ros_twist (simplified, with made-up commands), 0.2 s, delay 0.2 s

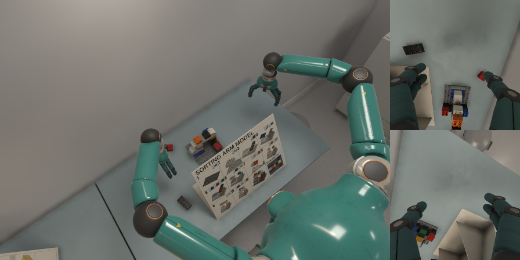R 562 -324 973, 0 0 -100, -87 -49 0, 110, tips 0 -64 146, 12 63 147, -12 63 147. L 591 234 953, 0 -1 -100, 100 -1 0, 110, tips 0 64 146, 12 -63 147, -12 -63 147. Base. Camera 123 304 1932, 45 -24 -86, -60 -80 -9

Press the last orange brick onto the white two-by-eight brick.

finished: true
